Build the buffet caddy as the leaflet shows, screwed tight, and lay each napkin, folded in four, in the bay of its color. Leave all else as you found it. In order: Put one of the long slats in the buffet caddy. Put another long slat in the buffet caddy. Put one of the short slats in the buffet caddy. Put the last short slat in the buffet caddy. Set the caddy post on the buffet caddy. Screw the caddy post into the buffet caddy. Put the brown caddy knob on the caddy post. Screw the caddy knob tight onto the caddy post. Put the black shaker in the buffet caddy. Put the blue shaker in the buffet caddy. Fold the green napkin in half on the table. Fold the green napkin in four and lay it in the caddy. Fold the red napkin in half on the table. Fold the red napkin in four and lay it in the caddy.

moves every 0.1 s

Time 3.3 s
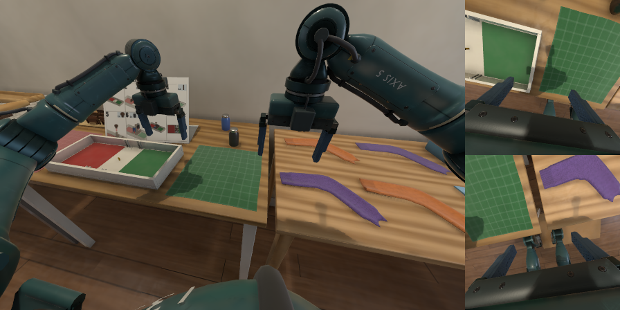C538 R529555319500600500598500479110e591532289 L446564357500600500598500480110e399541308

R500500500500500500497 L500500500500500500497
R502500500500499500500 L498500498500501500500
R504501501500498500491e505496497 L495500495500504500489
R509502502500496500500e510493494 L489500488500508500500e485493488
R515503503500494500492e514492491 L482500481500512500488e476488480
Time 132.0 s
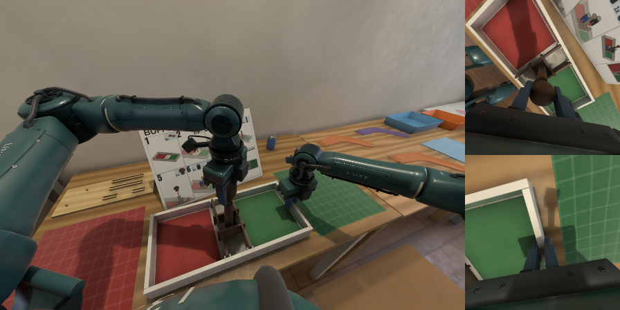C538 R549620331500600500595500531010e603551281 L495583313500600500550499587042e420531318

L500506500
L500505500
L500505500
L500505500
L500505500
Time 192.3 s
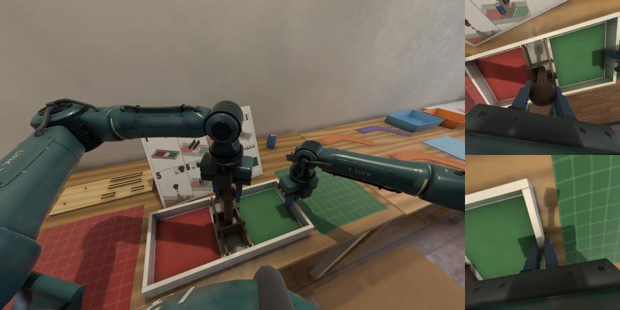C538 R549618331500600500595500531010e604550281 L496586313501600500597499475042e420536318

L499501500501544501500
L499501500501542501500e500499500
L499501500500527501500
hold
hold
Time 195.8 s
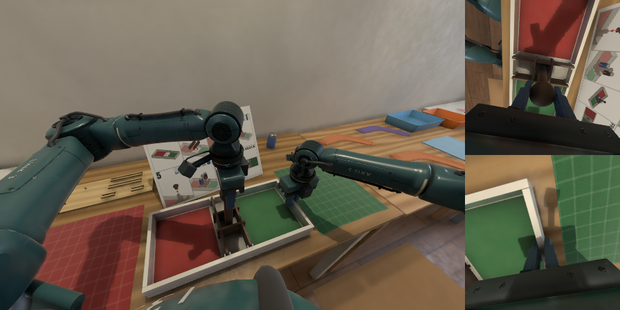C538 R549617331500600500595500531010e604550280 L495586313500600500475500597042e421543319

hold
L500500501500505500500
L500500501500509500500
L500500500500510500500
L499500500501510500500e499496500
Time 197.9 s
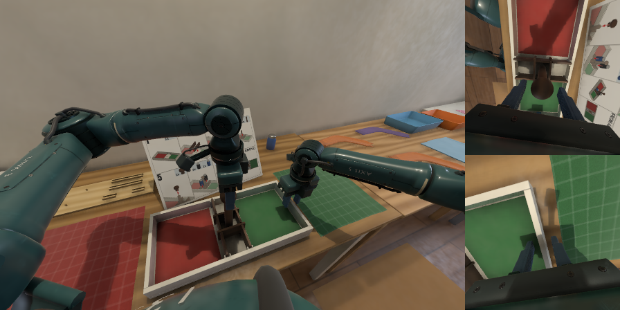C538 R549616331500600500595500530035e604550280 L495581313500600500481500598062e421541319

R501479500500502500500 L500472500500487500500
R500479500500502500503 L500479499500486500500
R500482500500503500500 L499486500500484500500
R500484500500505500506 L496490500500482500500
R503486499500509500500 L493493500500481500500
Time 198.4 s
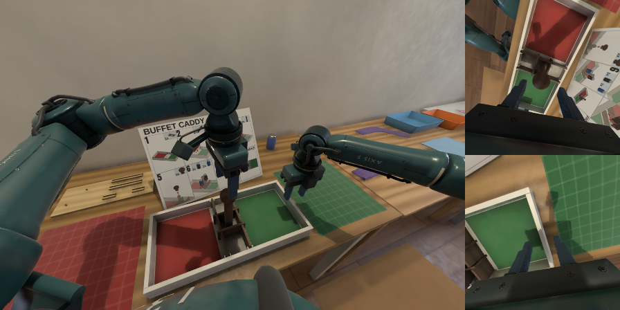C538 R549606331500600500597500524044e605545280 L494572313500600501454500589062e421535319

R506486498500512500507 L491494500500481500500e490488495
R510486497500513500500 L489495500500481500500e487487494
R512486496499513500507 L488496500500481500500
R514488496499513500500 L486497501500481500500
R516490496500513500507 L485498501500481500500
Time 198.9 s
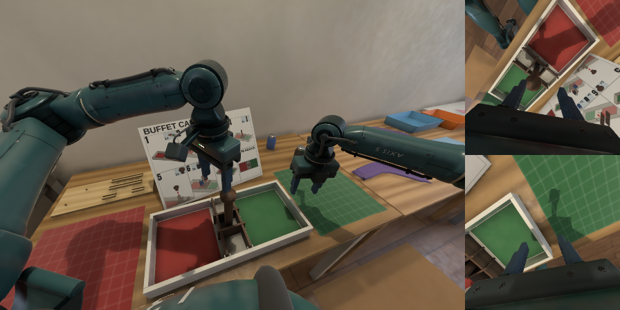C538 R555599329500600500600500500062e609542277 L488570313500600501426500567062e415531316

R517490495500513500500 L486498500500481500500
R517491495500513500505 L486498500500482500500
R516494495500513500500 L485498501499482500500
R516495495500513500500 L483498503499481500500
R515496495500513500500 L482499503500481500500
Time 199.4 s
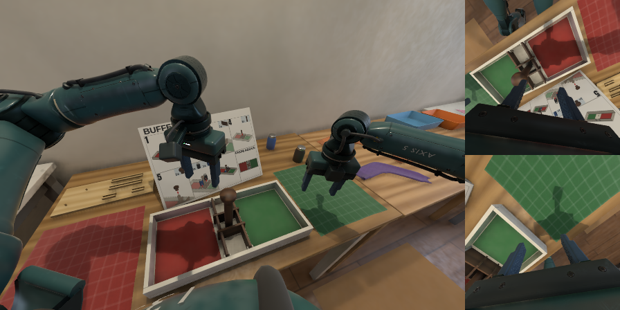C538 R564595327500600500597500476070e614540271 L479569314501600500407500537062e407531312

R515496495500512500500 L481499503500481500500e482497489
R514497494500512500500 L479499503500481501500
R514497494500513500500 L478499504500481501500
R514497494500513500500 L478499504500481500500
R515497494500513500500 L478499505500481500500
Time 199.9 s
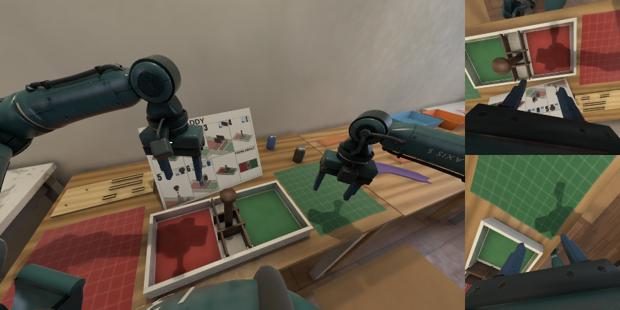C538 R572593323500600501589501454070e619540265 L468569316500600500400500502062e397531306

R516497493499513500500 L478500505500481500500
R516497492499513500500 L478500505500481500500
R516497492500513499500 L479500504500481500500
R515498492500513499500 L481499504500481500500
R516498492500513500500 L482499503500482500500
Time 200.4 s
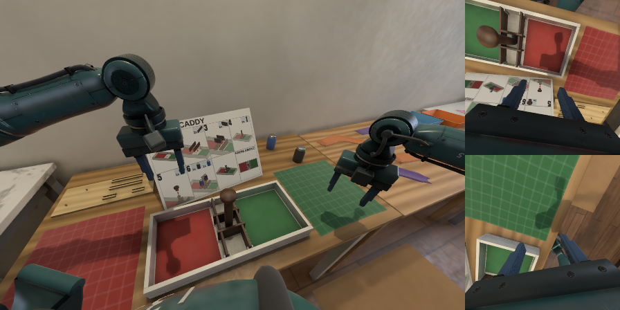C538 R581592319500600500575500433070e623540258 L457568318501600500405501467062e388532298

R516499492500513500500 L483499503500482500503
R516499492500513500500 L485500502500481500500
R516498492500513500500 L487500501500481500493
R517498491500513500500 L488501501500481501500
R517499491500513500500 L488500501500481501497
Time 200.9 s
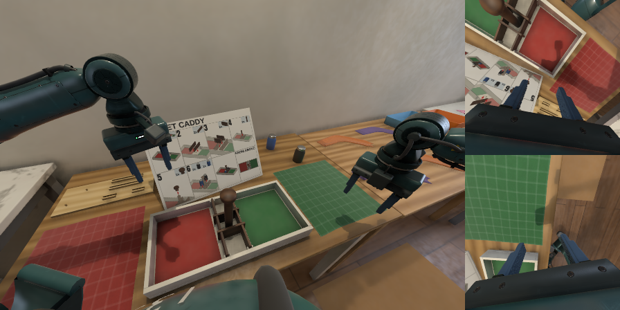C538 R589591315500600500556500417070e627540250 L450568319500600500422500437056e383534293

R517499490500512500500 L488500501500481500500
R517499490500512500500 L488500501500481500500e493498489
R517499490500513500500e505497484 L489500501500481500500
R518499490499513500500 L490499501500481500496
R518499490500513500500 L490500501500481500500
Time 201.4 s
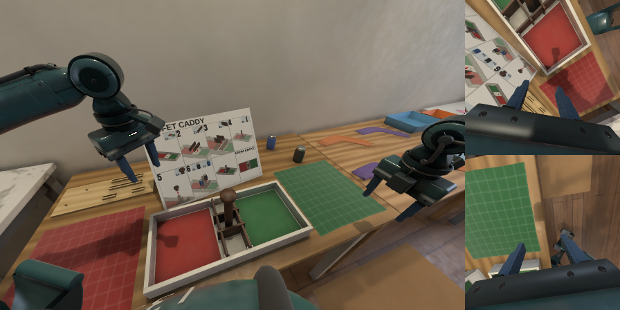C538 R599590309500600500536500407070e630539241 L444568320500600500449501414052e379533288

R518501488500513500500 L491501500499481500500
R518500488500513500500 L492500500500481500500
R518499489500512500500 L493500500500482500500
R514500492500509500500 L495500500500487500500
R509500495500506500500 L497500500500492500503
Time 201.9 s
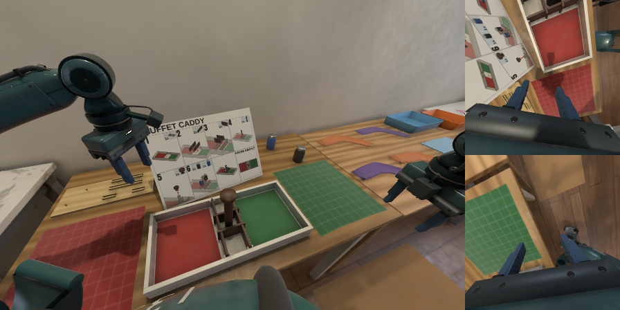C538 R607590304500600500516500401070e631540233 L440568320500600500477500403052e377534285

R504500498 L498500500500496500500
hold
L500500500500500500495
hold
hold
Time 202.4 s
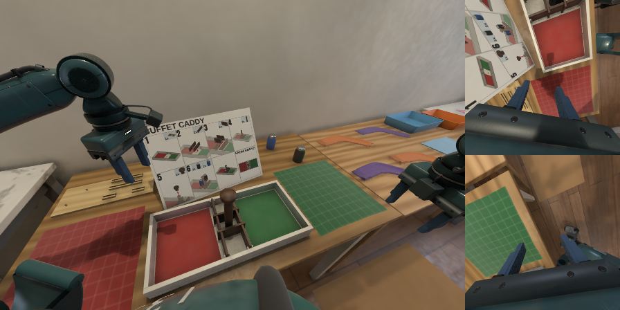C538 R608590304500600500514500401070e632540232 L440568320500600500479500402050e377534284

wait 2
B500499502
B500496507
B500491514
B500486521
B500482529
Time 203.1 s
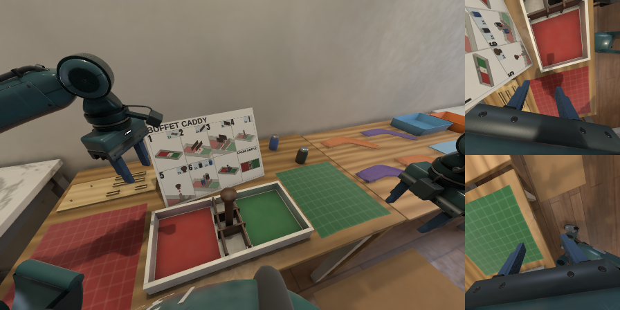C538 R608590304500600500514500401070e632540232 L440568320500600500479500402050e377534284

B501478536
B501475542
B502472547
B502469552
B502466555
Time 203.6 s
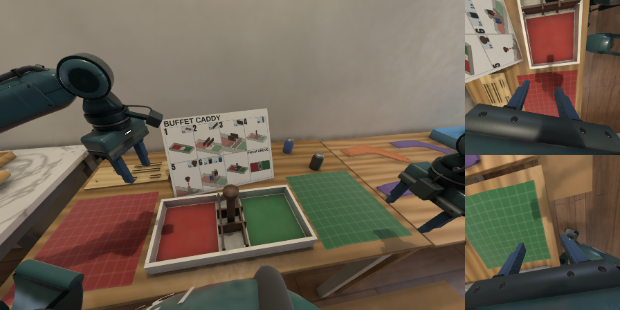C538 R608590304500600500514500401070e632540232 L440568320500600500479500402050e377534284

B502464559
B502462561
B502462563
B503462563
B503462562
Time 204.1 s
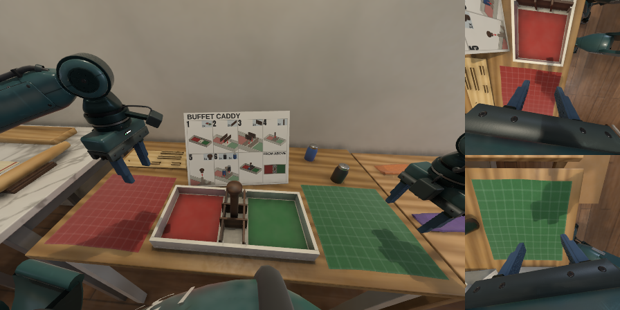C538 R608590304500600500514500401070e632540232 L440568320500600500479500402050e377534284

B502463561
B502465559
B502467555
B502469551
B501471546
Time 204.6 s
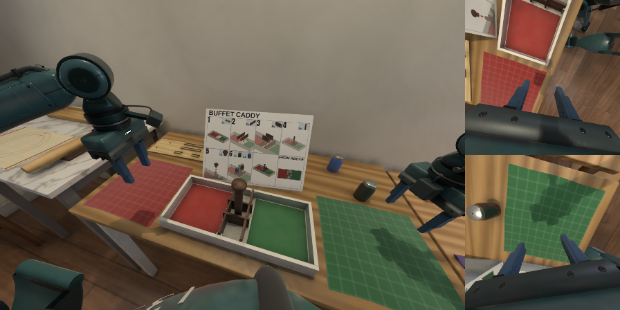C538 R608590304500600500514500401070e633540234 L440568320500600500479500402050e377534282

B501475541
B501479534
B501483528
B500488521
B500492513
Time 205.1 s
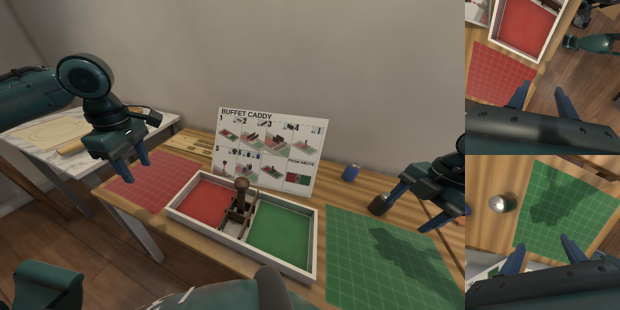C538 R608590304500600500514500401070e631540232 L440568320500600500479500402050e376534284

B500497505
hold
hold
hold
hold
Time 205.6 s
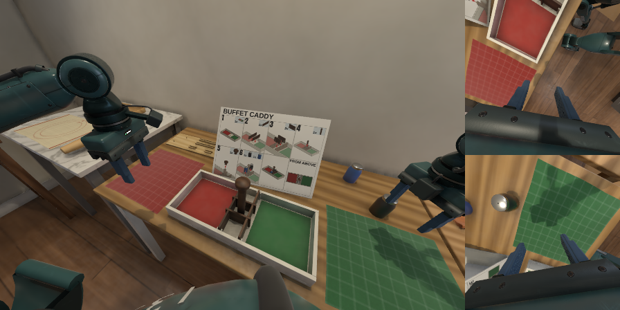C538 R608590304500600500514500401070e632540232 L440568320500600500479500402050e377534284

R506500502500502502500
R514500504500504504500
R524501507501507507500
R531501511501509510500
R533501513501511511500
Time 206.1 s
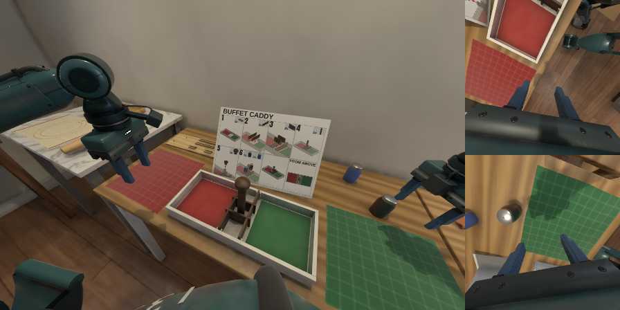C538 R617590306490599502505502400070e632540231 L440568320500600500479500402050e377534284

R530502513501511511500
R525503513502511511500
R521503514502511512500
R518504514501511512500
R515505514501511511500
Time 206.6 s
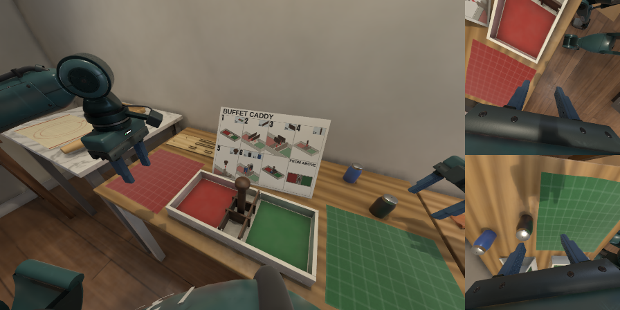C538 R630592313469595508484503401070e631542235 L440568320500600500479500402050e377534284

R511506514501511511500
R509507514502511511500
R507508513501510510500
R504509513501508508500
R498514513501505504500
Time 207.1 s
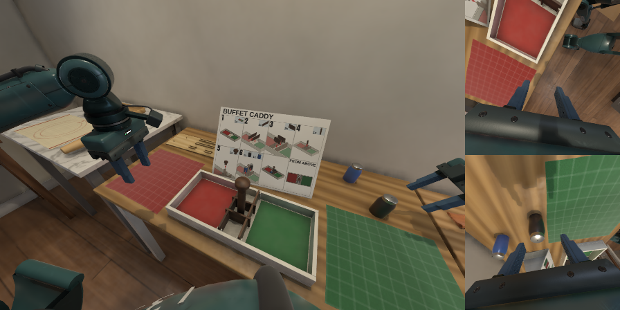C538 R635596321454587517466500406070e629545243 L440568320500600500479500402050e377534284

R494519513
R494517510500500500500
R495511507
R497505504
hold
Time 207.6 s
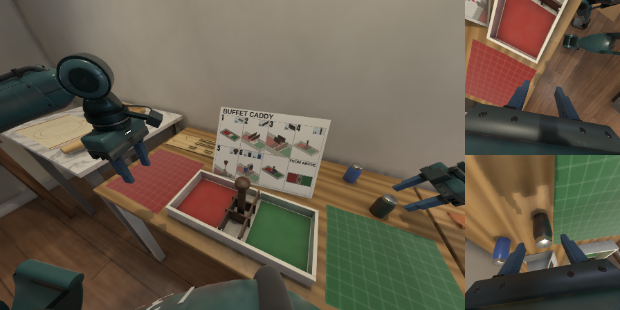C538 R632603325453587518464500407070e628548247 L440568320500600500479500402050e377534284

hold
R499502500
R497505501500500500497
R494511502500500500507
R491515503500500500507
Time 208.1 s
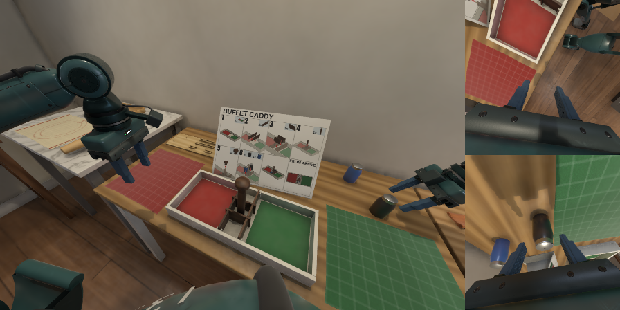C538 R631606326453587518464500407067e628549247 L440568320500600500479500402050e377534284

R490517504
R491516504
R493512503
R495507501
R498504500
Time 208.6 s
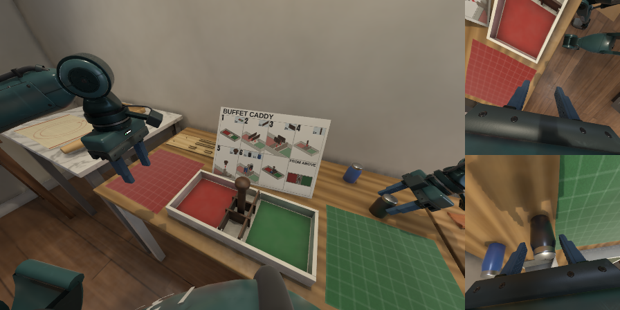C538 R627612327453587518464500407065e627551248 L440568320500600500479500402050e377534284

hold
R500500500
hold
R500499500500500500493
hold
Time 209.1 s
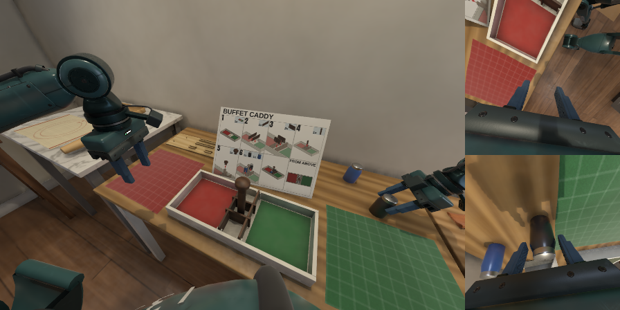C538 R627613327453587518464500407061e627551248 L440568320500600500479500402050e377534284

R500500500500500500493
R500500500500500500493
R500500500500500500493
R500500500500500500493
R500500500500500500493
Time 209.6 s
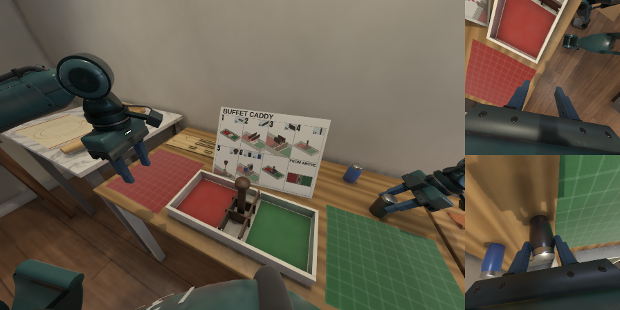C538 R627613327453587518464500407047e627551248 L440568320500600500479500402050e377534284

hold
R500500500500500500493
R500500500500500500504
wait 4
R500497500
R500491500
R499481500e502489498
R496473498500499500500
R484466495500496500500
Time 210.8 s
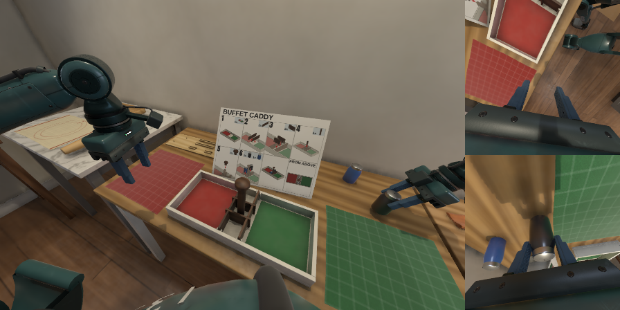C538 R626608327453587518464500407047e628548246 L440569320500600500479500402050e376534284

R472465492500495500500
R463470491500494500500
R459479491500494501500
R458488492500493501500
R458494493500492501500
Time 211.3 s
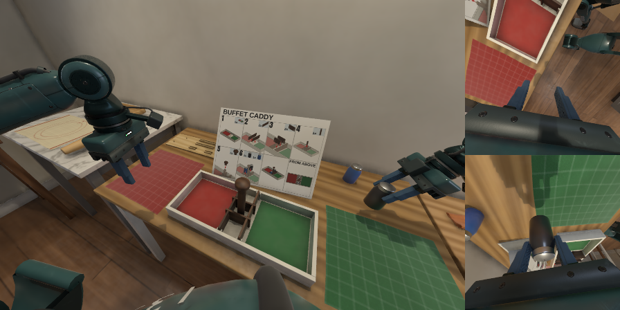C538 R607593323452587513475500403047e630545241 L440569320500600500479500402050e376534284

R456497494500491500500
R454498495500491500500
R452498496500491500500e497498512
R452498497500491501500e495498516
R452498499500491501500e493499520
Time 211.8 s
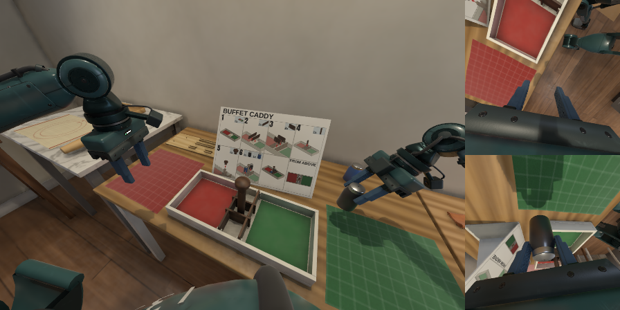C538 R582591321450587505491500400047e628543245 L440568320500600500479500402050e377534284

R452499500500491500500
R453500502500491500500
R454499505500491501500
R455498509500492501500
R455499512500493500500
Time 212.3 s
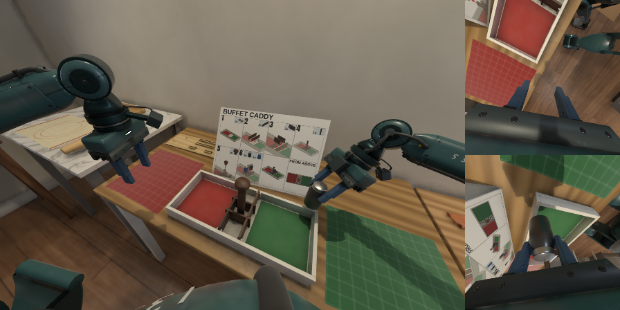C538 R557591323450586496508500400047e622545260 L440569320500600500479500402050e377534284

R453499514500494500500e477498534
R452500515500495500500e473497535
R453500515501495500500
R455501515501494500500
R459501514500494500500
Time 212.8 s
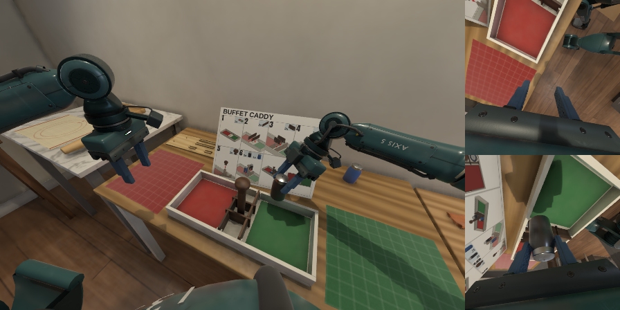C538 R532592331451587491519500402047e607545278 L440569320500600500479500402050e377534284

R463501513500495500500
R468502510501497501500
R472503508501498501500
R477505507
R480507505500500500500
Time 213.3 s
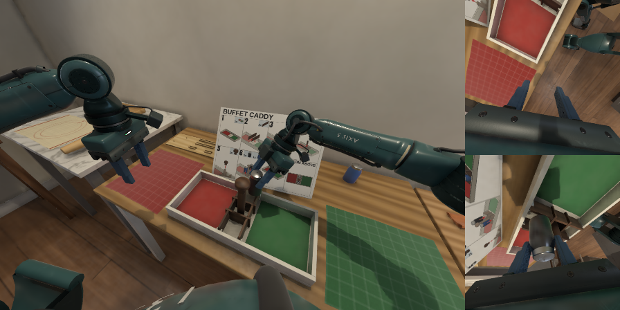C538 R516593336451587488524500403047e594546288 L440569320500600500479500402050e377534284

R487506503
R493503502
R497501501
hold
hold
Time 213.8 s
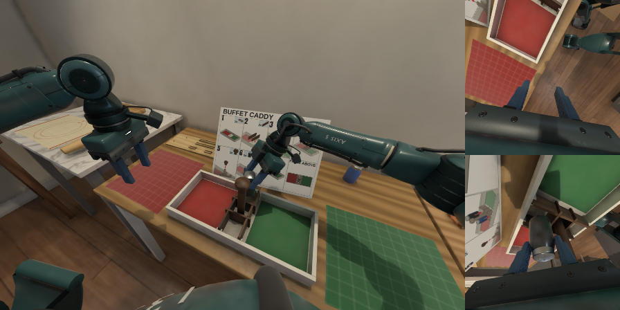C538 R512595337451587488524500403047e590547290 L440569320500600500479500402050e377534284

hold
R500501500
R499503499
R499508499
R498513499
R499518500
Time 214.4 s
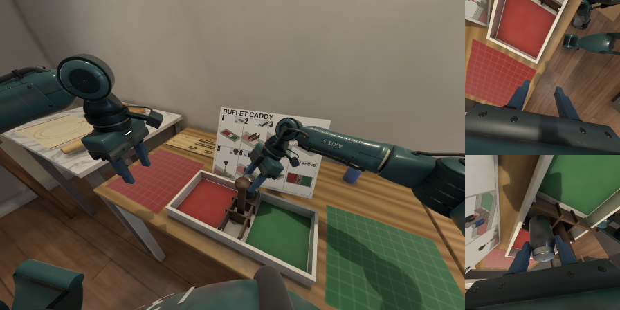C538 R511600337451586488524500403047e590549290 L440569320500600500479500402050e377534284

R500521500
R500519500
R500516499
R500512500
R501509500
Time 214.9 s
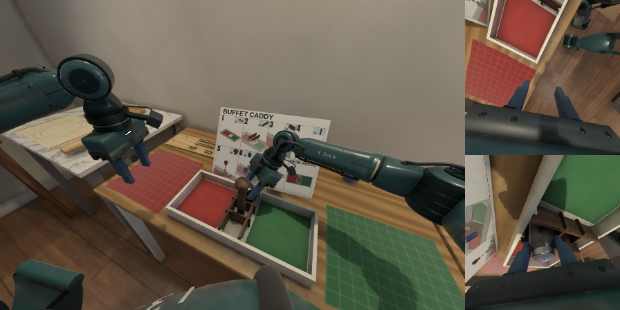C538 R511608337451587488524500403047e589553289 L440569320500600500479500402050e377534284

R500505500
hold
R500500500
hold
hold
R500500500
R500501500
R500502500
hold
R500502500
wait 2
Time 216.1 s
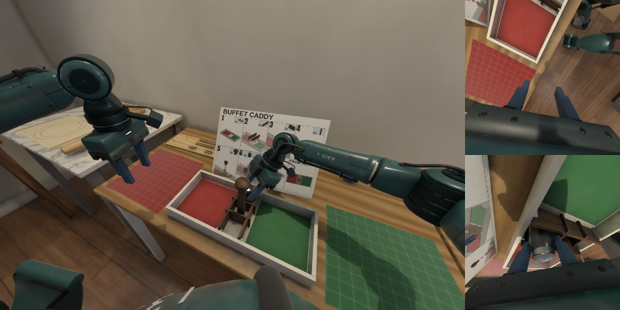C538 R511610337451587488524500403047e589554289 L440569320500600500479500402050e377534284

R500502500500500500515
hold
hold
hold
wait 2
R501497499e501494501
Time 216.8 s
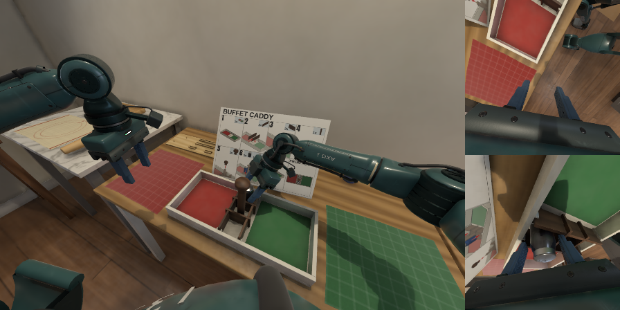C538 R511610337451587488524500403062e589554289 L440569320500600500479500402050e377534284

R502491500
R506482502
R510476503
R515476504500500499500
R520479502501499498504
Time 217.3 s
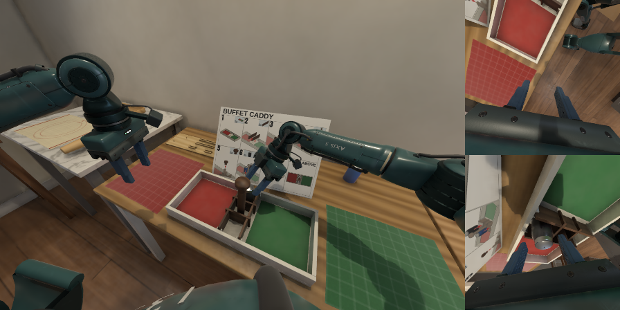C538 R515601338452587488524500403062e592548289 L440568320500600500479500402050e377534284

R529482498502497494500
R538484494502496491503
R546487491503495489500
R551492490503495489500
R551497491504494489500
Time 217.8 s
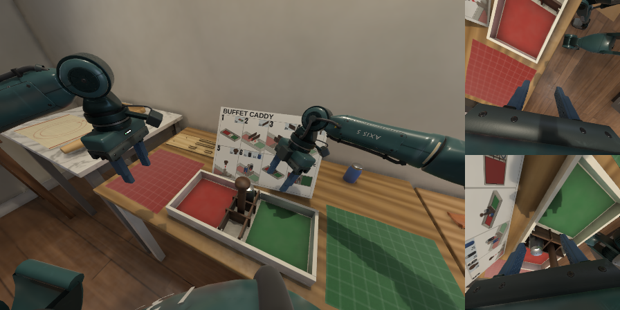C538 R533593336465593490530501405069e602541282 L440568320500600500479500402050e377534284

R548500492505491489500
R546500493506490489500
R546500493507489488504e519490481
R546500493507489488500e518489480
R546500494506489489500
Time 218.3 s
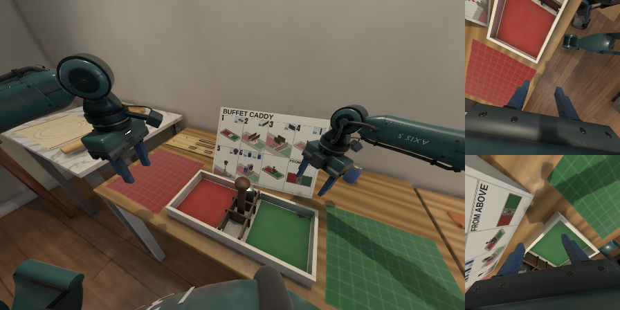C538 R559593331486599496546503411073e613536272 L440568320500600500479500402050e377534284

R545501496506489489497
R544501498507488489500
R542500500507488489500
R541500503507489489500
R539500507507489489500
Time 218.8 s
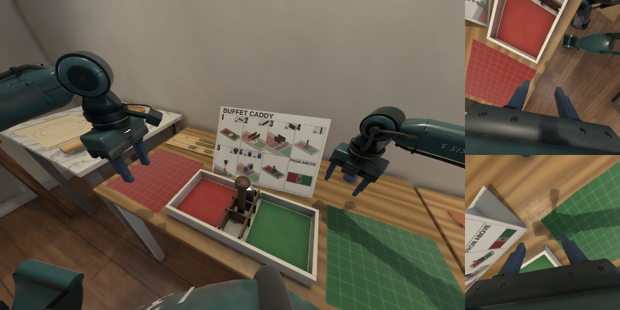C538 R584592330507599509566502425070e621535261 L440568320500600500479500402050e377534284

R539499511508489490500
R540500518510489492500
R543502524510488493500
R543503529510488493500e504501493
R541503532510488492500
